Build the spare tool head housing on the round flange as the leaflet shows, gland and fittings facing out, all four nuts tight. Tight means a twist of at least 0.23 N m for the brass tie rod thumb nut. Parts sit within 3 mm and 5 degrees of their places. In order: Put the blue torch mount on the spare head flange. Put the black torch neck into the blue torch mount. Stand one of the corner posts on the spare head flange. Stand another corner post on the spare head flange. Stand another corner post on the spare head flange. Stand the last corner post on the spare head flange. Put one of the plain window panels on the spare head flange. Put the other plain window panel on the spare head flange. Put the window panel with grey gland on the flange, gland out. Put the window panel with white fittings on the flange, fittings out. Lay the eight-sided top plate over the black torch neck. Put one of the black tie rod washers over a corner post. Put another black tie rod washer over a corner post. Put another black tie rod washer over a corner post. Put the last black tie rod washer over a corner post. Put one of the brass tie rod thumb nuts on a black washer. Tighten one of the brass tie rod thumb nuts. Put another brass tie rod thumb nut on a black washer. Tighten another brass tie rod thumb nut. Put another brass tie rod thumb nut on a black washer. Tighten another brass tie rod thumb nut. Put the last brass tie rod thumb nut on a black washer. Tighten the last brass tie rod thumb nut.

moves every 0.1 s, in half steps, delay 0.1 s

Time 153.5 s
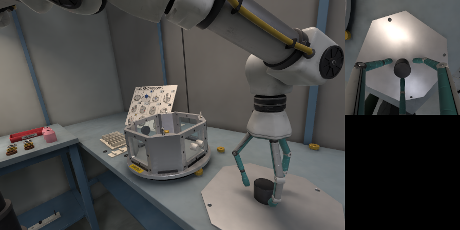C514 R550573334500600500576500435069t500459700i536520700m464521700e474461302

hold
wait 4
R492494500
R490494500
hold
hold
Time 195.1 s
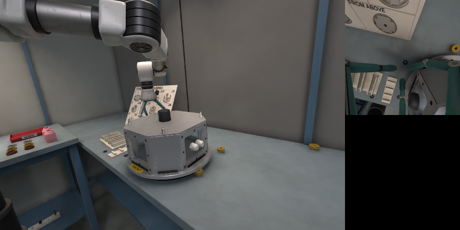C514 R466565448497600502552503415034t500477668i520511667m480512667e481467361

R506590486
R504560490
R502532494
R500516496
R498506498
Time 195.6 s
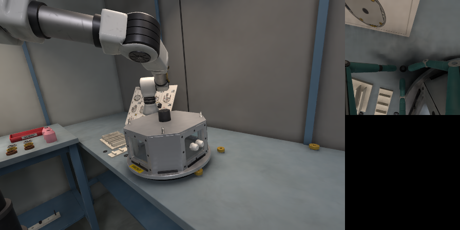C514 R467580446498600503551504414034t500477668i520511667m480512667e480473362

hold
hold
hold
hold
R498510498
R498524498500502498500
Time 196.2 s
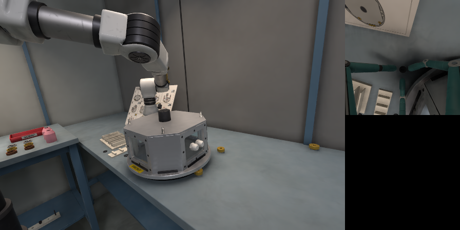C514 R467581446498600503551504414034t500477668i520511667m480512667e480473363

R498528498
R496520498
R496510498
R498502498
hold
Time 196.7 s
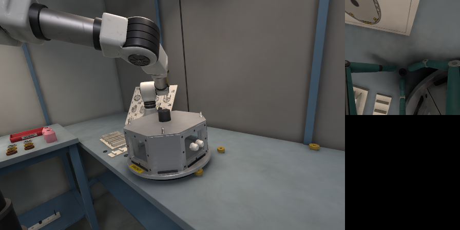C514 R467585446498600503550503414034t500477667i520511667m480512667e479475364

hold
Rt500505500i496498500m504498500
hold
Rt500505500i496498500
Rt500504501i496498501m504498501
Rt500504501i496498501
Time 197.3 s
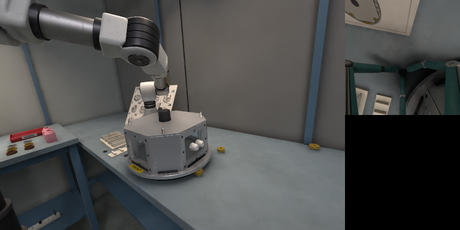C514 R467585446498600503550504414023t500483667i516509667m483510667e479475364

Rt500504501i496498501m504498501
Rt500505500i496497500m504497500
Rt500505500i496497500m504497500
Rt500501499i498499499m502499499
Rt500503498i495497497m505497497
hold
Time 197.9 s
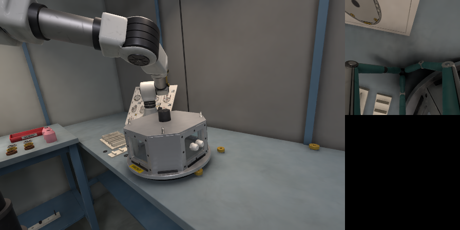C514 R467585446498600503550504414014t500489667i512506668m487507668e479475364

R498500498
hold
R498494498
R498488498
R496474502
R494458512t500504498i495498497m506497497
R494430522500502500500t500504497i494497497m507496496
R495396532500506500500
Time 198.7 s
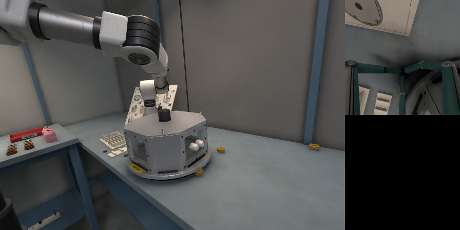C514 R467583447498600503550503414013t500489667i511506667m487507668e479474363

R505366528500508500500t500506497i492496496m508495496
R520344516500512500500t500506496i492496495m509495495
R538340495500514500500t500507496i491495495
R557344469500514500500i490495495m510494494
R573358445498514500500t500508496i489494494m511493494
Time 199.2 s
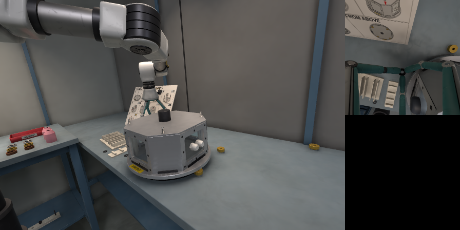C514 R470559451499600504545504411013t500489666i511506667m487507667e481467362

R588374424498514500500
R598392406498516500500
R604410394498516500500
R608428384500516500500
R613444378500516500500
